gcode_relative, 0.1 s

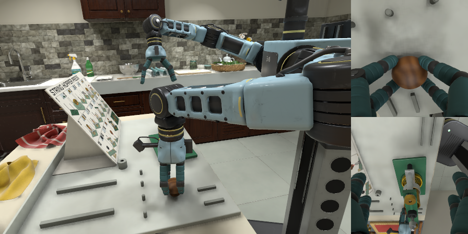R 528 -70 241, -10 24 -97, -92 -38 0, 112, tips 18 -66 131, 19 66 131, -19 66 131, -19 -66 131. L 392 333 40, 0 0 -100, 14 -99 0, 25, tips 19 18 129, 19 -23 130, -19 -20 130, -19 24 131. Base. Camera 295 754 377, 19 -92 -34, -98 -18 -4

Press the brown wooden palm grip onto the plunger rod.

T2 G91 G1 X0.5 Y0.0 Z8.0 A0.0 B0.0 C0.0 S10.1
